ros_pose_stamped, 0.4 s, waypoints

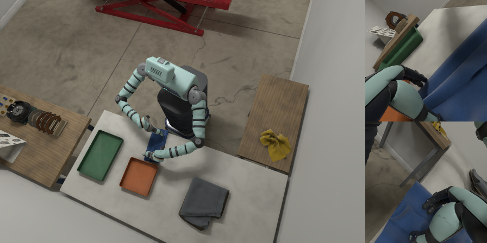R 416 56 21, 0 -4 -100, -17 98 -4, 44, tips 12 11 104, 18 68 105, 3 68 105. L 594 111 18, 2 -6 -100, -34 94 -7, 76, tips 13 5 105, 18 -84 106, 3 -84 106. Base. Camera 639 628 1580, -24 -28 -93, -55 83 -10
right_pose: {position: {x: 0.4156, y: 0.0556, z: 0.0205}, orientation: {x: 0.086, y: -0.996, z: 0.022, w: 0.000}}
right_gripper: {position: 0.0440}
right_thumb: {thumb_x: 0.0123, thumb_y: 0.0112, thumb_z: 0.1042}
right_index: {index_x: 0.0177, index_y: 0.0677, index_z: 0.1054}
right_middle: {middle_x: 0.0032, middle_y: 0.0679, middle_z: 0.1053}
left_pose: {position: {x: 0.5938, y: 0.1114, z: 0.0177}, orientation: {x: -0.174, y: 0.984, z: -0.033, w: 0.004}}
left_gripper: {position: 0.0764}
left_thumb: {thumb_x: 0.0128, thumb_y: 0.0051, thumb_z: 0.1047}
left_index: {index_x: 0.0179, index_y: -0.0841, index_z: 0.1056}
left_middle: {middle_x: 0.0031, middle_y: -0.0838, middle_z: 0.1056}
base: {forward: 0.0000, left: 0.0000, turn_left: 0.000}

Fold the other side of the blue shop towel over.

right_pose: {position: {x: 0.4074, y: 0.0531, z: 0.0373}, orientation: {x: 0.086, y: -0.996, z: 0.010, w: 0.000}}
right_gripper: {position: 0.0401}
right_thumb: {thumb_x: 0.0129, thumb_y: 0.0128, thumb_z: 0.1041}
right_index: {index_x: 0.0177, index_y: 0.0653, index_z: 0.1054}
right_middle: {middle_x: 0.0032, middle_y: 0.0662, middle_z: 0.1047}
left_pose: {position: {x: 0.5936, y: 0.1116, z: 0.0176}, orientation: {x: -0.174, y: 0.984, z: -0.033, w: 0.004}}
left_gripper: {position: 0.0762}
left_thumb: {thumb_x: 0.0127, thumb_y: 0.0047, thumb_z: 0.1045}
left_index: {index_x: 0.0178, index_y: -0.0840, index_z: 0.1056}
left_middle: {middle_x: 0.0032, middle_y: -0.0841, middle_z: 0.1056}
base: {forward: 0.0001, left: -0.0001, turn_left: 0.000}
